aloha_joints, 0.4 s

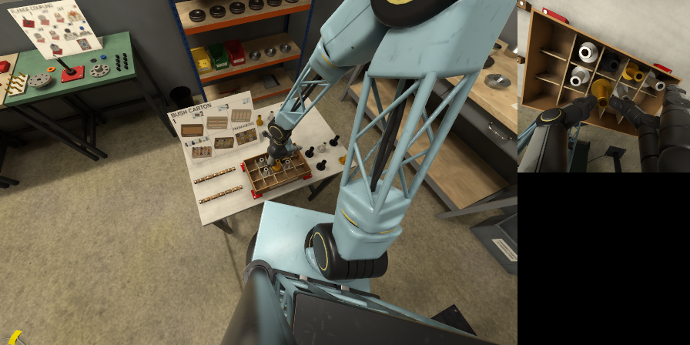R joints -16 26 17 138 -35 19 100, 437 216 127, 5 -3 -100, 81 -58 6, 18, tips 0 -23 175, 30 108 170, 0 19 177, -30 126 156. Torso joints 558. Base. Head 13 65. Camera 0 217 887, 42 9 -90, 22 -98 0
[-0.281, 0.456, 0.304, 2.406, -0.603, 0.330, 1.750, 0.12, 0.000, -0.023, 0.175, 0.030, 0.108, 0.170, 0.000, 0.019, 0.177, -0.030, 0.126, 0.156, 0.558, 0.000, 0.000, 0.000, 0.221, 1.130]

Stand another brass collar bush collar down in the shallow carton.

[-0.347, 0.506, 0.228, 2.406, -0.651, 0.270, 1.798, 0.02, 0.000, -0.012, 0.171, 0.030, 0.109, 0.170, 0.000, 0.002, 0.171, -0.030, 0.126, 0.156, 0.558, 0.000, 0.000, 0.000, 0.221, 1.130]
